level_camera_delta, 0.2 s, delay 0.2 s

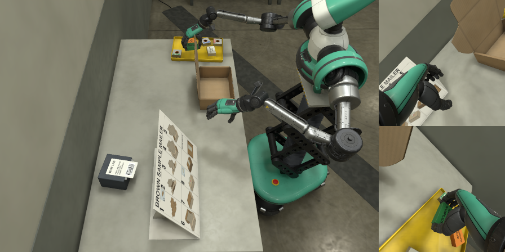R 16 1144 1520, 0 100 0, -98 0 -19, 58, tips 17 10 125, 21 84 126, 4 83 125, -13 83 122, -27 81 109. L 130 1033 898, -18 98 7, 92 19 -34, 69, tips 14 -5 124, 21 -89 125, 4 -89 125, -12 -90 122, -28 -91 108. Base. Camera 1208, 0 77 63, 100 0 0

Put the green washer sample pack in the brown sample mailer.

R526447482500504500485t498544487i500482498m501476494r500493499l500500500 L500500500500500500501t500500500i500500500m500500500r500500500l500500500 B500500500
